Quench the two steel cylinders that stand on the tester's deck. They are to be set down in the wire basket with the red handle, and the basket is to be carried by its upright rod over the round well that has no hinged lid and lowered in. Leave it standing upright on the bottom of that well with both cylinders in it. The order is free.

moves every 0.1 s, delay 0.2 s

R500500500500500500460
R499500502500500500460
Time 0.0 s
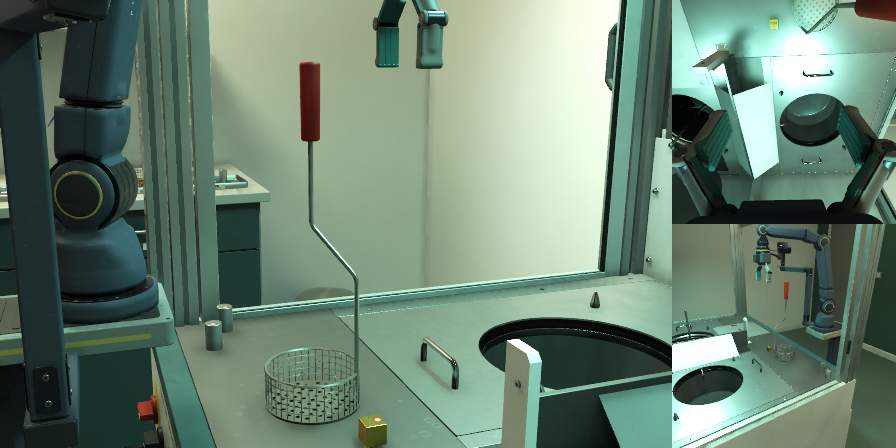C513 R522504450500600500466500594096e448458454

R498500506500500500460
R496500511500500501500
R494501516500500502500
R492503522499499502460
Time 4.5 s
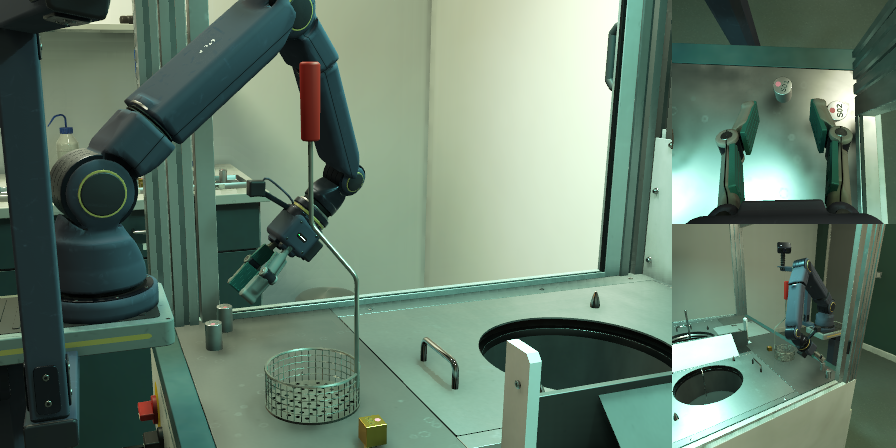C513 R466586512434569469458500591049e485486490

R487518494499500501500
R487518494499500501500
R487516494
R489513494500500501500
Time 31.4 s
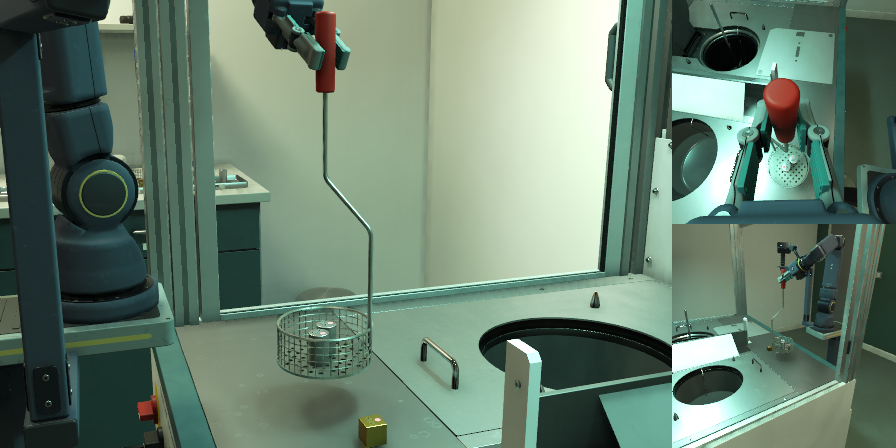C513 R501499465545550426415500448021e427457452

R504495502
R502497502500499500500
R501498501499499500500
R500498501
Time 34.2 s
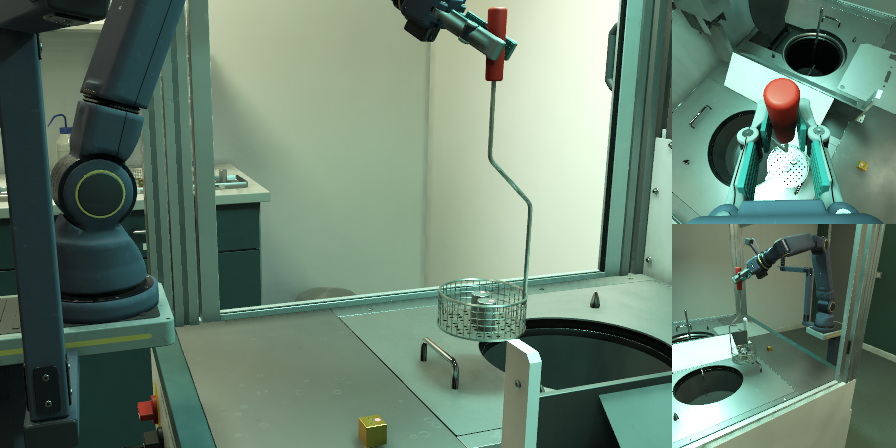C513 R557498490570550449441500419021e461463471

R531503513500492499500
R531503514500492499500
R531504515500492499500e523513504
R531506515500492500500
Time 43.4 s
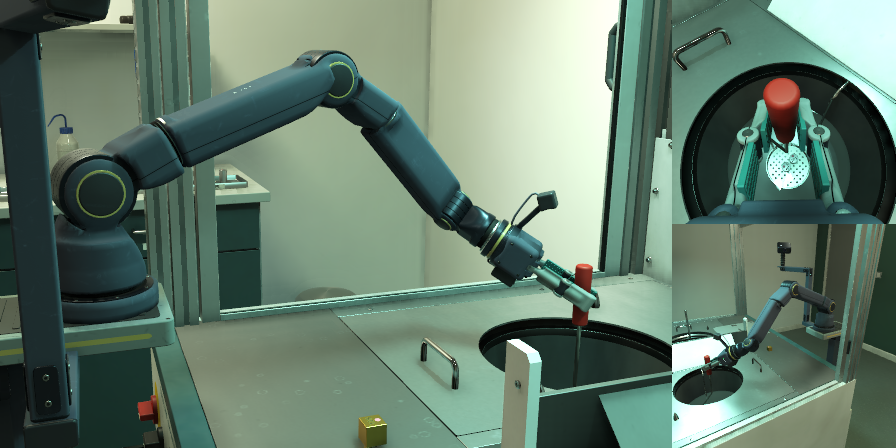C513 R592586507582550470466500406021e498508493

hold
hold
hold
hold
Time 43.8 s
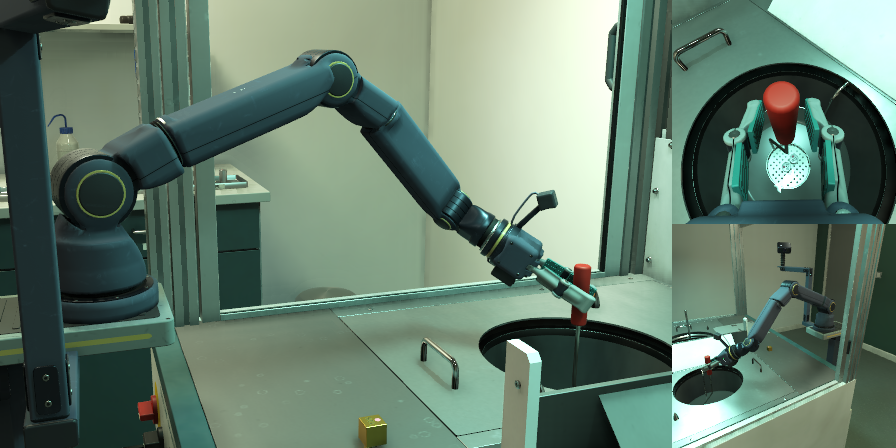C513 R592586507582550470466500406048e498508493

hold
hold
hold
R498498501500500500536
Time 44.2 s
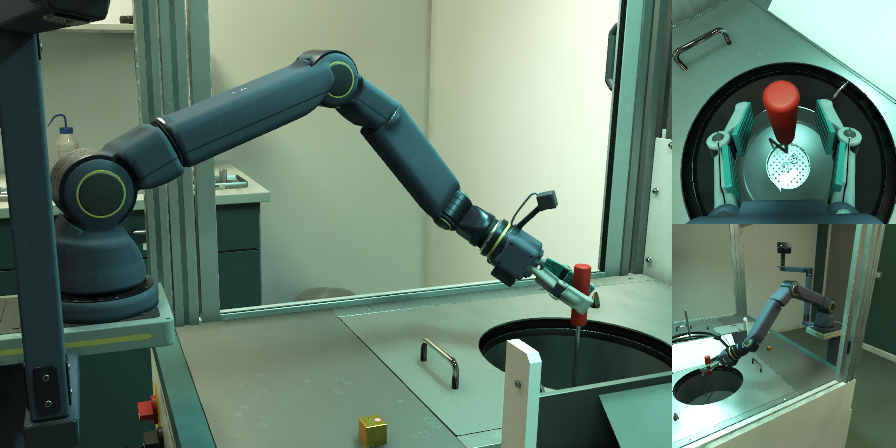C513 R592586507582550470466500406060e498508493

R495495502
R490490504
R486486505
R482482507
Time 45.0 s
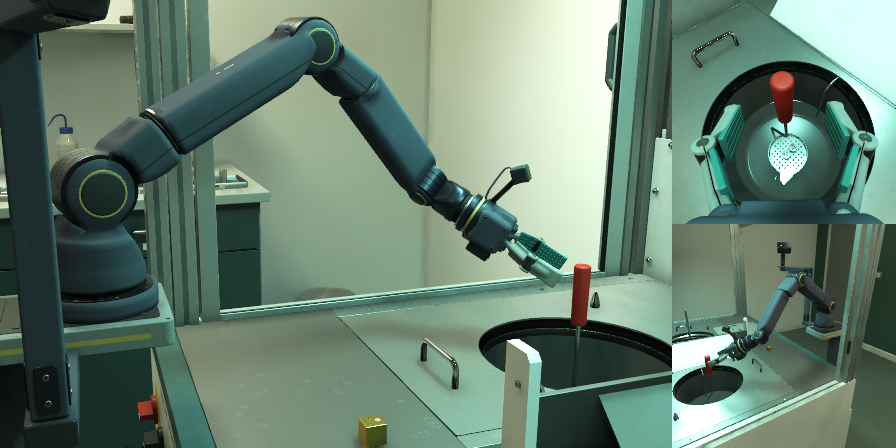C513 R580574511582550471466500406085e490494494

R478477509
R483481507
R486486506
R490491505
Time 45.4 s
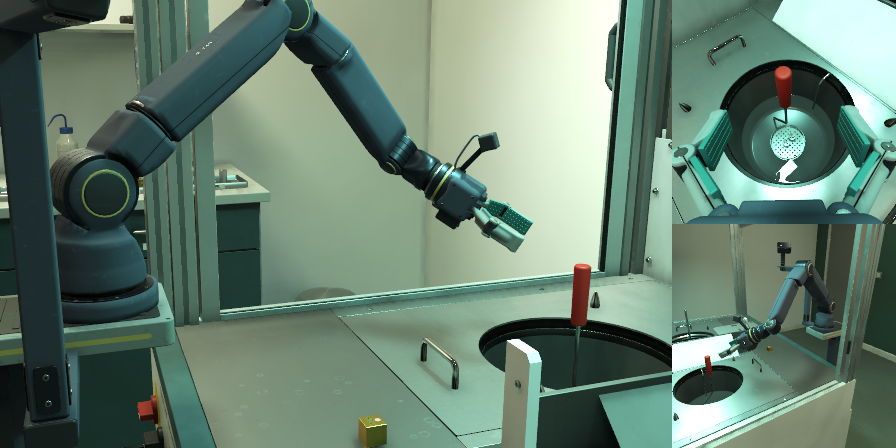C513 R570563514582550471466500406096e482485493

R494495502
R498498501
hold
R500500500
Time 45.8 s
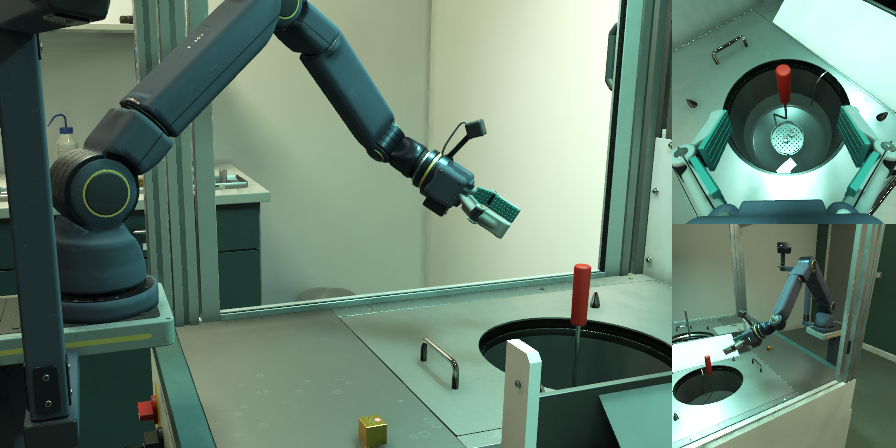C513 R566561516582550471466500406096e480483493

hold
hold
hold
hold
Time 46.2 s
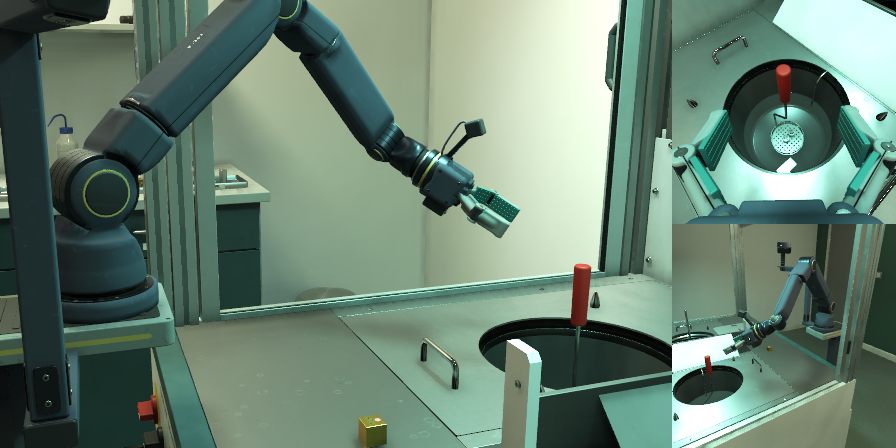C513 R566561516582550470466500406096e480483493

hold
hold
hold
hold
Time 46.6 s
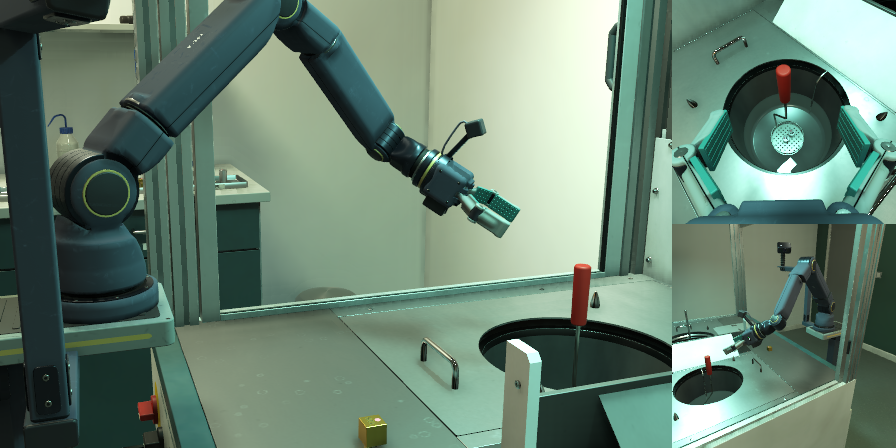C513 R566561516582550470466500406096e480483493

hold
hold
hold
hold
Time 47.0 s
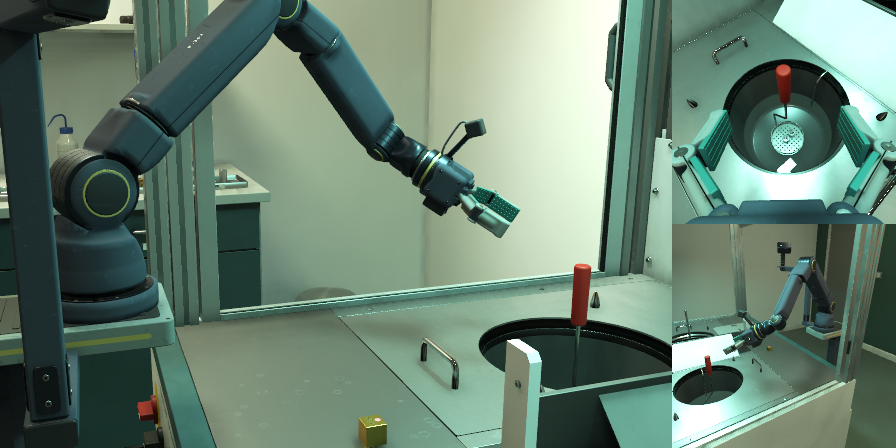C513 R566561516582550470466500406096e480483493

hold
hold
hold
hold
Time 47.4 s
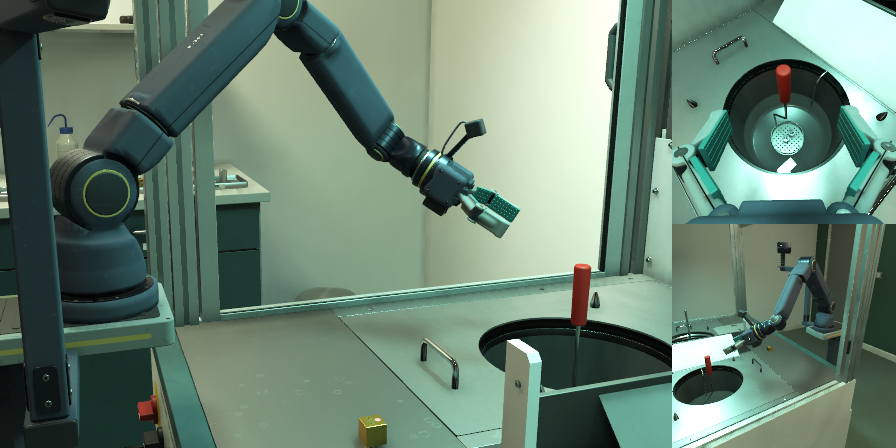C513 R566561516582550470466500406096e480483493

done
